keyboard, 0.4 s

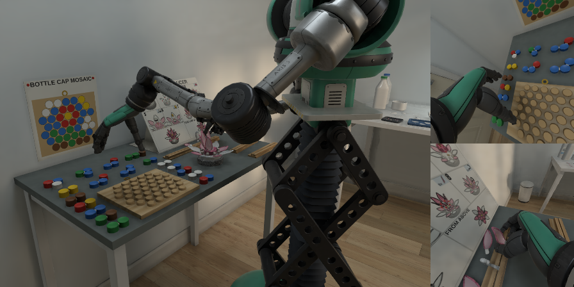R -30 433 1417, -47 80 37, 61 -1 79, 16, tips 15 24 124, 16 68 125, 6 43 71, -10 40 64, -21 40 58. L -270 310 868, 0 100 0, 100 0 0, 96, tips 15 12 123, 21 -106 124, 4 -106 125, -13 -107 122, -28 -104 102. Base. Camera 476, 0 32 95, 100 -1 0

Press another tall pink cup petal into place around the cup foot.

R> z4 thumb 0 -1 0 index -1 3 0 middle 0 0 3 ring 0 0 1 little 0 -1 2
